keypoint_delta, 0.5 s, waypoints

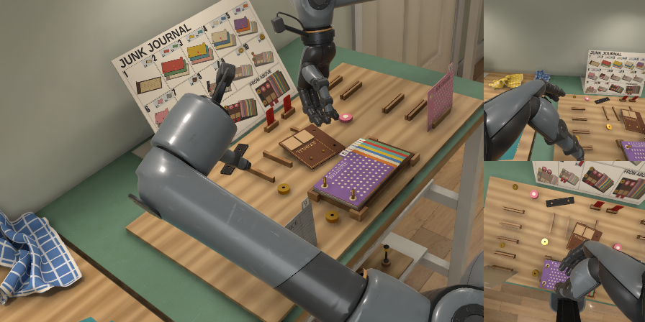R 75 610 912, 23 59 -78, -30 80 52, 23, tips 17 27 124, 25 67 125, 6 67 125, -14 67 121. L -123 494 650, 34 79 51, 90 -12 -41, 96, tips 17 13 122, 29 -106 123, 6 -107 125, -18 -107 121. Base. Camera 1581, -9 61 79, 99 14 0

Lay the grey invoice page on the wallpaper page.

R497471355452577546417545565t500498500i500502500m500502500r500503500 L500500500 B500500500
